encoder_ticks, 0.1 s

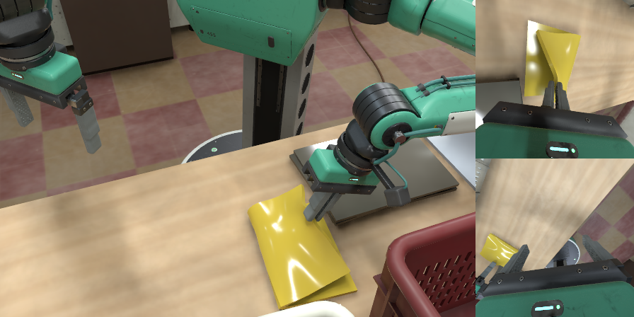R joints 93 18 -68 82 -90 113 -115, 619 -50 272, 0 0 -100, 0 -100 0, 110. L joints 78 77 -80 131 84 -69 95, 465 292 95, 25 -28 -93, 61 -70 37, 4. Torso joints 507. Camera 922 370 697, -62 -30 -73, -44 90 0
3108,2248,1274,2985,1023,3335,744,110,2933,2927,1141,3543,3008,1266,3134,4,507

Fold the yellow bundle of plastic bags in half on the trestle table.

3108,2247,1274,2984,1023,3335,743,110,2880,3001,1121,3561,2997,1362,3059,0,507
